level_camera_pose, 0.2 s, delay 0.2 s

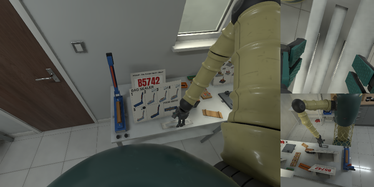R 294 790 401, 0 100 0, -18 0 98, 76. Base. Head -8 49. Camera 848, 0 76 65, 100 0 0
R573698350500600500482500598076 B500500500 E500500

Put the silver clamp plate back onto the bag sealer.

R573701350500600500482500598069 E499499
